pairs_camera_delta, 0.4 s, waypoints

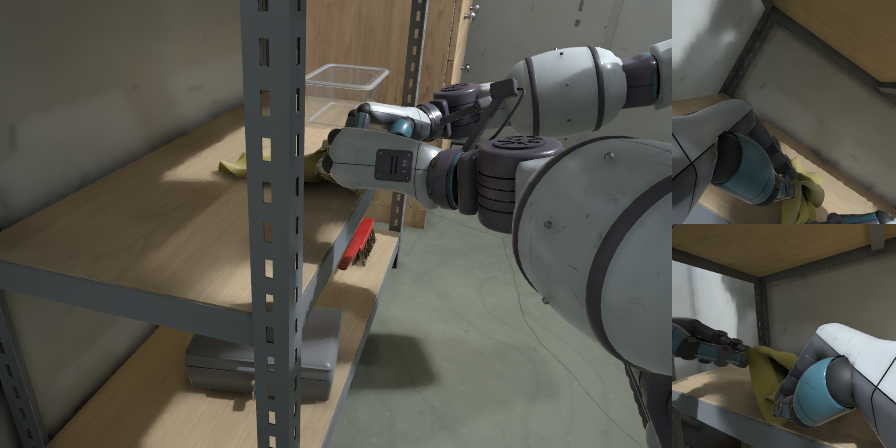R 28 -76 779, -44 84 -33, -84 -51 -19, 0, tips 22 51 154, 25 65 155, 9 55 79. L 6 -90 680, -31 -11 94, 95 5 32, 0, tips 20 -46 155, 29 -63 155, 8 -56 79. Camera 757, 4 -89 -45

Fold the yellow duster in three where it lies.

R: position x=+0 y=-10 z=+6 rotation rx=-1.0 ry=+0.6 rz=-1.3 grip=+13 thumb thumb_x=-1 thumb_y=-18 thumb_z=+0 index index_x=-3 index_y=+18 index_z=-1 middle middle_x=+0 middle_y=-1 middle_z=+12 | L: position x=+0 y=-1 z=-1 rotation rx=+0.0 ry=-0.3 rz=+0.2 thumb thumb_x=+3 thumb_y=-22 thumb_z=-7 index index_x=-1 index_y=+16 index_z=-6 middle middle_x=+0 middle_y=+0 middle_z=+0
